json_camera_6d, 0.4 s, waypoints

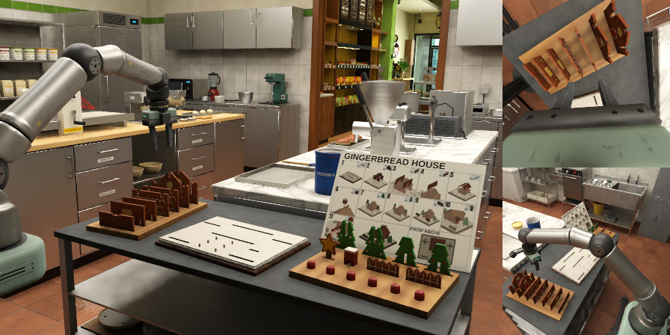R -305 -77 1668, 3 97 25, 75 -19 63, 47. Base. Camera 525, 1 -98 -20
{"arm": {"position": [-0.305, -0.077, 1.668], "rotation": [-0.659, -0.168, 0.733, 0.751, -0.190, 0.632], "gripper": 0.047}, "base": [0.000, 0.000, 0.000]}

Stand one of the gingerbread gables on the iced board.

{"arm": {"position": [-0.303, 0.007, 1.778], "rotation": [-0.900, -0.097, 0.426, 0.436, -0.255, 0.863], "gripper": 0.047}, "base": [0.000, 0.000, 0.000]}
